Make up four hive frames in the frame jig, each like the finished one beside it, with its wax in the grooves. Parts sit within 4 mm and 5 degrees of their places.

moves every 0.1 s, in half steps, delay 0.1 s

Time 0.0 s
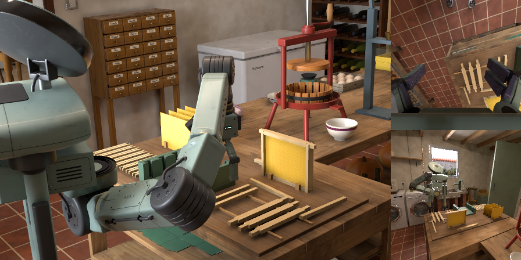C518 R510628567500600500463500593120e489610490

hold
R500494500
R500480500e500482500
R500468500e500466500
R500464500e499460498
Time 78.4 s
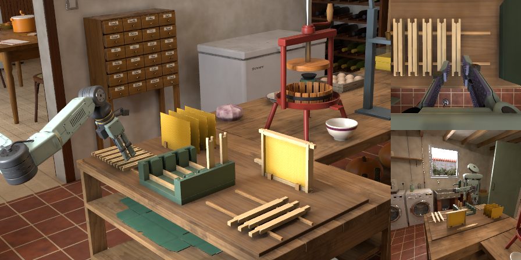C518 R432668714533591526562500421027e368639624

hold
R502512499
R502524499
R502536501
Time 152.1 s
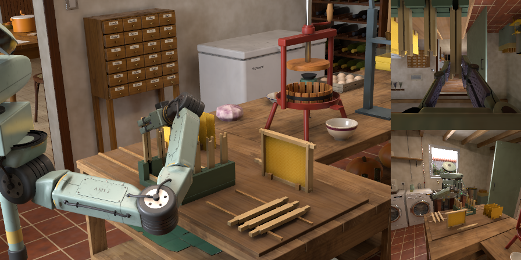C518 R457633681444542571421499439023e471649559

R499534498e494526495
R499542498e493528496
R500542500e493526496
R500538500e494518495
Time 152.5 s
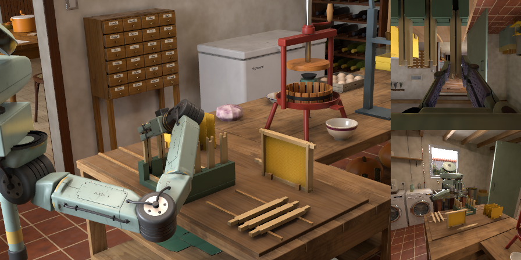C518 R456639680444542572421500439023e470654558

R500532500
R500520500
R499512498
R501506498
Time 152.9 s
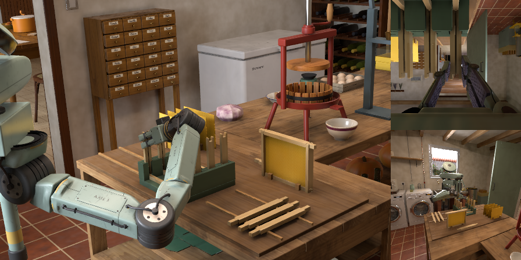C518 R456646681444542571421499439023e468657557

hold
hold
R500500500500500500500
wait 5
R500500500
hold
R500500500500500500514
R500500500500500500506
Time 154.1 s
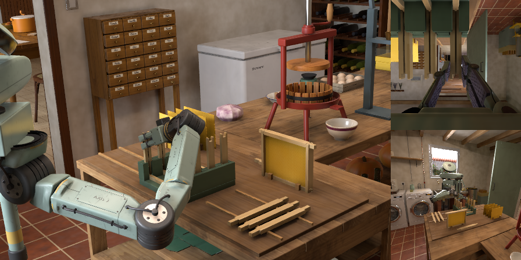C518 R456646680444542571421500439023e469657557

hold
hold
R500498500
R500490500
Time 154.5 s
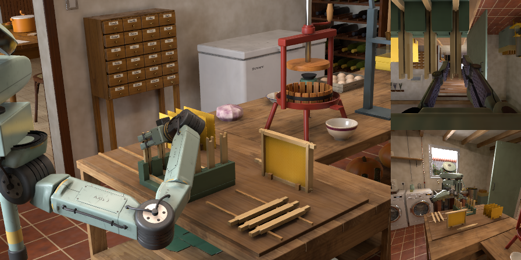C518 R456646680444542571421500439029e469657557

R501476502498500501500
R500454500
R500436500
R502426499
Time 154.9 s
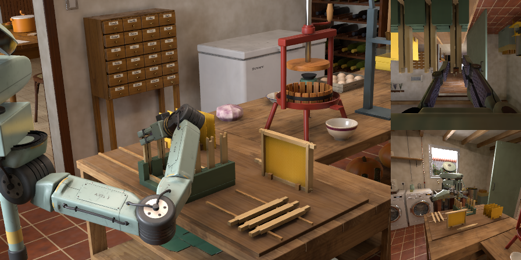C518 R456640681444543571421499438029e470653558

R502422499
R499424498e509460516
R499424498
R499426498
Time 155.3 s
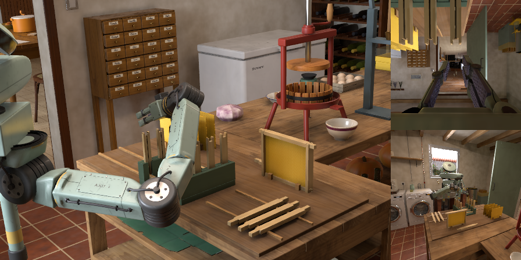C518 R457622680444543571421499438029e473641561

R502426499
R502426499
R501424502
R501424502
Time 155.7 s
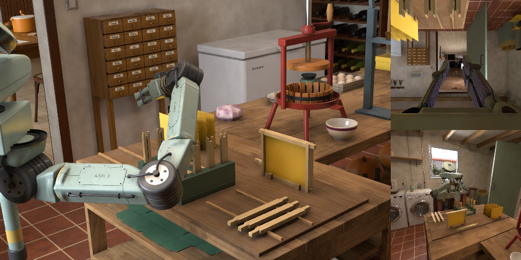C518 R457608680444543571421499439029e473633564

R501426502e501456523
R501428502
R499430502
R498444501
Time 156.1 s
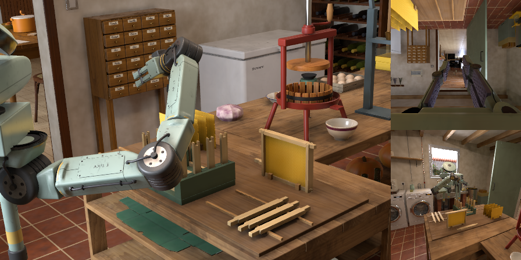C518 R457592680444543571421499438029e474622568

R498468501
hold
R500496500
hold
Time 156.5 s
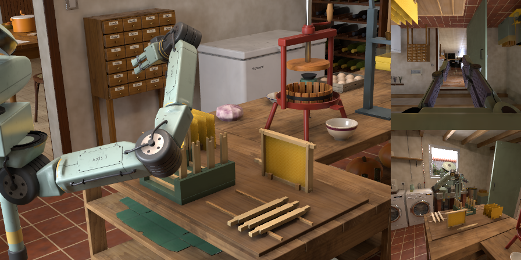C518 R457584680444543571421499438029e473616570

hold
hold
B499502500
B498505501
B497508502
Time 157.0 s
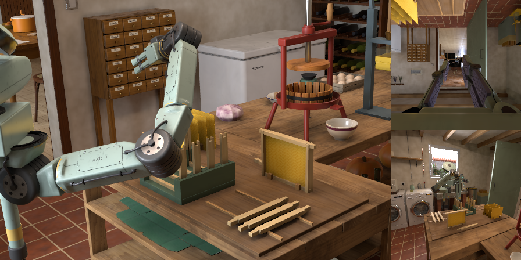C518 R457584681444542571421499439029e473616570

B496511503
B495514504
B494518505
B493521505
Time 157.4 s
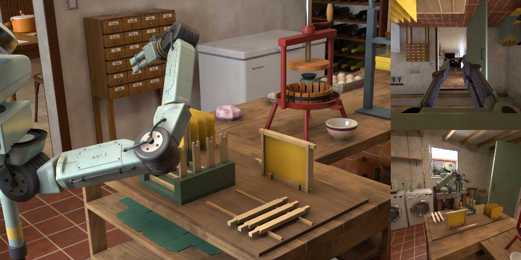C518 R454584687443542571422499438029e471616579

B491524506
B490526506
B490529507
B489531508
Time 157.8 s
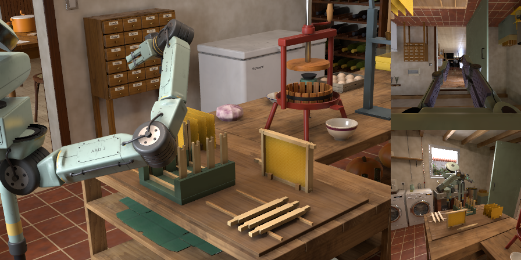C518 R449584701442542570423499436029e468616593

B488533509
R500500500 B487536509
B486537509
B486539509
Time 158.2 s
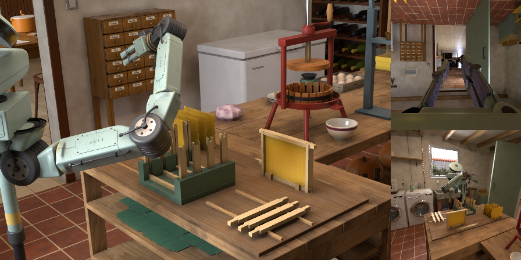C518 R443584717440542568424499435029e465616607

B485541510
B485542511
B484544511
B484545511
